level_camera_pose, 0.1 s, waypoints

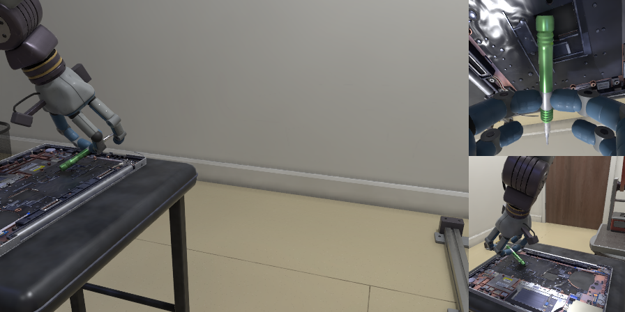R -239 232 718, 34 88 34, -77 5 64, 6, tips 18 -11 130, 18 11 130, -18 31 140, -18 -31 140. Camera 751, 0 34 94, 100 0 0
R440558429534588534423505564006t500500500i500500500m500500500r500500500

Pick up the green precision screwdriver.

R439558431530588537418504558000t500505497i500493497
